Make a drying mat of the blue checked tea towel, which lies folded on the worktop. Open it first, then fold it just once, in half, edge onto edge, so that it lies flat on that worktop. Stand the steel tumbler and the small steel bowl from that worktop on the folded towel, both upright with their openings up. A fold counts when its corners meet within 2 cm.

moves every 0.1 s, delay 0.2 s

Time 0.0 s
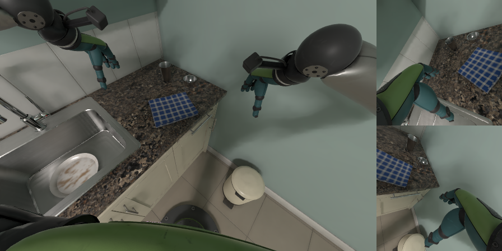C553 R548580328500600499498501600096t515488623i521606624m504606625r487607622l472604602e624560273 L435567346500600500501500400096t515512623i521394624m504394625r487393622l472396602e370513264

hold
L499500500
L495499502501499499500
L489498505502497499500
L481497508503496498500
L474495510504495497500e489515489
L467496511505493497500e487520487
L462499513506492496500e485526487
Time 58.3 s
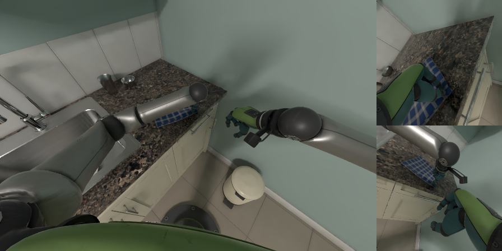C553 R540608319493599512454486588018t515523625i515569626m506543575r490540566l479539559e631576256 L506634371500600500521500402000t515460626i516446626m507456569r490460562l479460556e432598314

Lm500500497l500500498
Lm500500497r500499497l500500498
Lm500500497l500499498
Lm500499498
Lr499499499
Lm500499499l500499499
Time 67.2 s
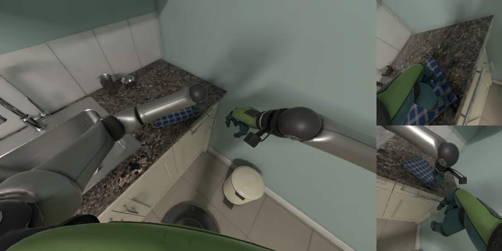C553 R540608319493599512454486588018t515523625i515569626m506543575r490540566l479539559e631576256 L506634371500600500521500402008t516471623i516439624m507457571r490460564l479461557e431598314

Lm500500505r500500502l500500502
hold
L500499500t500504500r500500502l500500502
L500498500t500503500i500499500
L500497500
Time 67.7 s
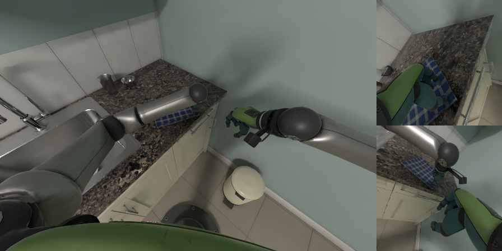C553 R540608319493599512454486588018t515523625i515569626m506543575r490540566l479539559e631576256 L506634371500600500521500402015t515475624i515431625m507457574r490460564l479461558e431598314

L500497500t500501500
L500497500t500499500
L500498500
hold
hold
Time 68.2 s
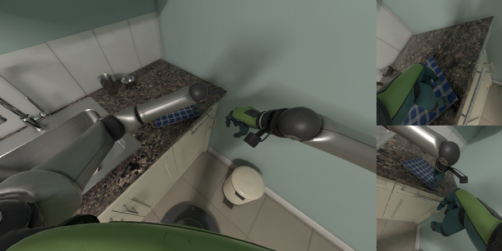C553 R540608319493599512454486588018t515523625i515569626m506543575r490540566l479539559e631576256 L506633371500600500521500402018t515477624i515431625m507457575r490460566l479461560e431598315

L500499497
L500499494
L500501495
L501503498
L500504500
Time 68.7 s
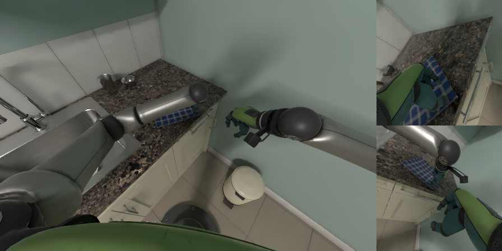C553 R540608319493599512454486588018t515523625i515570626m506543575r490540566l479539559e631576256 L506632369500600500521500402017t515476624i515431625m507457575r490460566l479461560e431598314

L500503500
L500502500
hold
hold
hold
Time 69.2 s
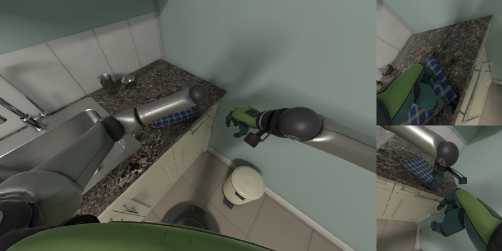C553 R540608319493599512454486588018t515523625i515570626m506543575r490540566l479539559e631576256 L506634369500600500521500402017t515476624i515431625m507457575r490460566l479461560e431599314

Lt500495500i500504500
hold
Li500504500
Lt500496500i500504500
Lt500496500i500504500
Li500504500
Lt500496500i501504500
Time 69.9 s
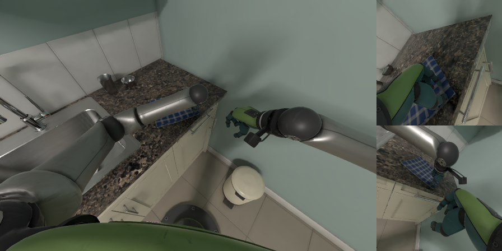C553 R540608319493599512454486588018t515523625i515569626m506543575r490540566l479539559e631576256 L506634369500600500521500402009t515471624i515436625m507457575r490460566l479461560e431599314

Lt500496500i501504500
Lt500496500i501504500
Lt500496500i500504500
Lt500496500i500504500
Lt500496500i500504500
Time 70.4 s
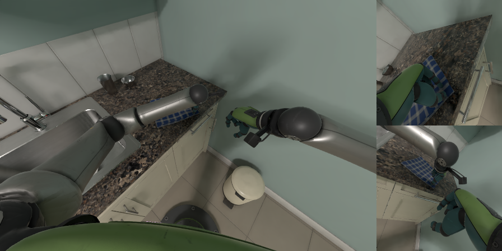C553 R540608319493599512454486588018t515523625i515569626m506543575r490540566l479539559e631576256 L506634369500600500521500402001t515465624i516441625m507457575r490460566l479461560e431599314

Lt500495500i501505500
Lt500495500i501505500
Lt500494500i501506499
Lt500493499i501507498
Lt500492499i501507498
